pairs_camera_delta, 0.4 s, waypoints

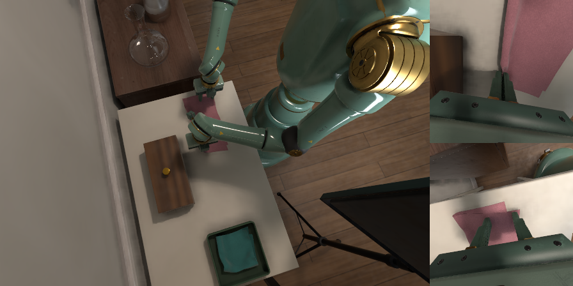R -37 -197 996, -12 31 94, 95 -24 20, 44. L -53 12 928, -7 30 95, 96 -24 15, 3. Base. Camera 1738, 0 -28 -96

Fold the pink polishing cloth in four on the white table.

R: position x=-16 y=-3 z=+3 rotation rx=+0.0 ry=-0.2 rz=+0.1 grip=-1 | L: position x=+0 y=+0 z=+0 rotation rx=+0.1 ry=-0.6 rz=+0.2 grip=+1 | base forward=+0 left=+0 turn_left=+0.0
